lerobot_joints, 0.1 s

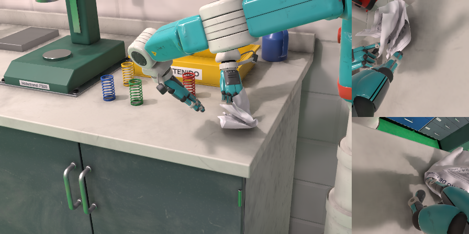R joints 58 24 -82 75 88 -68 -78, 307 -34 849, 9 -13 -99, -52 84 -16, 0, tips 21 55 58, 16 96 63, 3 27 42, -7 24 39, -14 25 36. L joints 79 28 -101 52 117 -72 -119, 388 137 895, 23 8 -97, 65 72 22, 20, tips 37 -69 49, 17 -95 64, 3 -101 67, -11 -97 63, -26 -82 55. Torso joints 429. Camera 6 912 1324, 39 -80 -45, -91 -42 -4
{"right_j1.pos": 57.9, "right_j2.pos": 23.7, "right_j3.pos": -81.7, "right_j4.pos": 75.1, "right_j5.pos": 87.9, "right_j6.pos": -67.5, "right_j7.pos": -78.3, "right_grip.pos": 0, "right_thumb_x.pos": 20.6, "right_thumb_y.pos": 54.7, "right_thumb_z.pos": 57.7, "right_index_x.pos": 15.5, "right_index_y.pos": 95.7, "right_index_z.pos": 62.9, "right_middle_x.pos": 3.3, "right_middle_y.pos": 26.6, "right_middle_z.pos": 42.1, "right_ring_x.pos": -6.8, "right_ring_y.pos": 24.5, "right_ring_z.pos": 38.7, "right_little_x.pos": -14.3, "right_little_y.pos": 24.8, "right_little_z.pos": 36.0, "left_j1.pos": 78.5, "left_j2.pos": 28.0, "left_j3.pos": -100.8, "left_j4.pos": 51.6, "left_j5.pos": 117.0, "left_j6.pos": -72.2, "left_j7.pos": -119.4, "left_grip.pos": 31, "left_thumb_x.pos": 36.8, "left_thumb_y.pos": -68.7, "left_thumb_z.pos": 48.9, "left_index_x.pos": 17.4, "left_index_y.pos": -94.9, "left_index_z.pos": 64.0, "left_middle_x.pos": 2.9, "left_middle_y.pos": -101.3, "left_middle_z.pos": 67.3, "left_ring_x.pos": -11.4, "left_ring_y.pos": -96.7, "left_ring_z.pos": 63.3, "left_little_x.pos": -26.4, "left_little_y.pos": -81.9, "left_little_z.pos": 55.4, "t1.pos": 428.9}

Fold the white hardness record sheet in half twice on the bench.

{"right_j1.pos": 57.8, "right_j2.pos": 23.6, "right_j3.pos": -82.2, "right_j4.pos": 75.1, "right_j5.pos": 87.1, "right_j6.pos": -67.3, "right_j7.pos": -77.8, "right_grip.pos": 0, "right_thumb_x.pos": 20.4, "right_thumb_y.pos": 54.4, "right_thumb_z.pos": 57.1, "right_index_x.pos": 16.8, "right_index_y.pos": 91.6, "right_index_z.pos": 66.8, "right_middle_x.pos": 3.3, "right_middle_y.pos": 26.8, "right_middle_z.pos": 41.7, "right_ring_x.pos": -6.1, "right_ring_y.pos": 24.2, "right_ring_z.pos": 39.2, "right_little_x.pos": -13.6, "right_little_y.pos": 24.0, "right_little_z.pos": 36.4, "left_j1.pos": 78.3, "left_j2.pos": 39.0, "left_j3.pos": -99.9, "left_j4.pos": 65.6, "left_j5.pos": 115.7, "left_j6.pos": -65.8, "left_j7.pos": -116.5, "left_grip.pos": 30, "left_thumb_x.pos": 36.7, "left_thumb_y.pos": -68.6, "left_thumb_z.pos": 49.1, "left_index_x.pos": 17.4, "left_index_y.pos": -95.0, "left_index_z.pos": 64.1, "left_middle_x.pos": 2.9, "left_middle_y.pos": -101.1, "left_middle_z.pos": 67.3, "left_ring_x.pos": -11.4, "left_ring_y.pos": -96.6, "left_ring_z.pos": 63.7, "left_little_x.pos": -26.7, "left_little_y.pos": -81.7, "left_little_z.pos": 56.0, "t1.pos": 428.8}
